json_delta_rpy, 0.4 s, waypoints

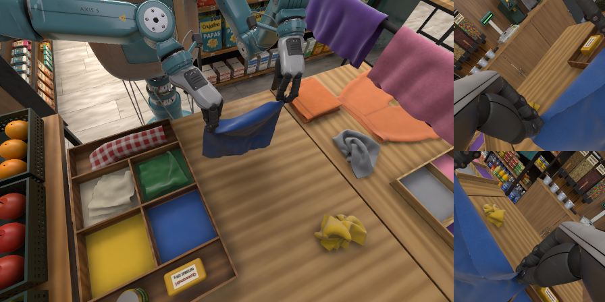R 595 43 999, 16 5 -99, 94 29 17, 0, tips 14 41 126, 22 48 125, 4 47 126. L 590 241 1012, 16 -5 -99, -95 27 -17, 0, tips 12 -41 124, 21 -42 123, 2 -50 126. Base. Camera 888 -68 1379, -47 25 -85, 42 91 4

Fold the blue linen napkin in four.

{"right": {"position": {"x": -0.7, "y": -1.2, "z": -22.4}, "rotation": {"roll": -0.5, "pitch": 0.7, "yaw": 6.6}, "thumb": {"thumb_x": 4.2, "thumb_y": 30.7, "thumb_z": -13.4}, "index": {"index_x": -3.1, "index_y": -18.8, "index_z": -9.4}, "middle": {"middle_x": 1.1, "middle_y": -9.4, "middle_z": -5.4}}, "left": {"position": {"x": -6.6, "y": 2.6, "z": -19.0}, "rotation": {"roll": 0.7, "pitch": 0.6, "yaw": -0.5}, "grip": 0.01, "thumb": {"thumb_x": 5.9, "thumb_y": -23.5, "thumb_z": -10.3}, "index": {"index_x": -1.7, "index_y": 11.6, "index_z": -6.0}, "middle": {"middle_x": 2.5, "middle_y": 10.5, "middle_z": -5.7}}}
